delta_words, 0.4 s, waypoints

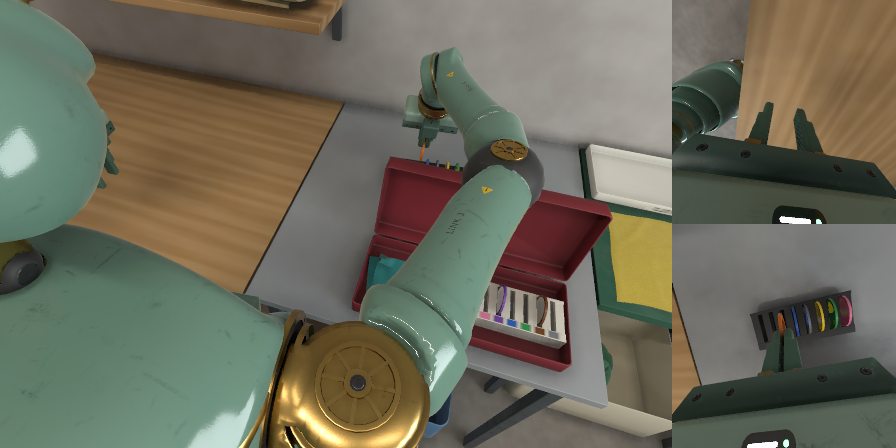R 205 552 681, 7 95 31, 98 0 -21, 3. L -449 530 541, 0 100 -1, 25 1 97, 30. Base. Camera 686, 1 78 62, 100 -1 0

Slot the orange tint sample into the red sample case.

R right 14 up 103 near 99 tipnear 2 cw 1 tipright 1 close 3 L near 1 tipaway 0 B500500500
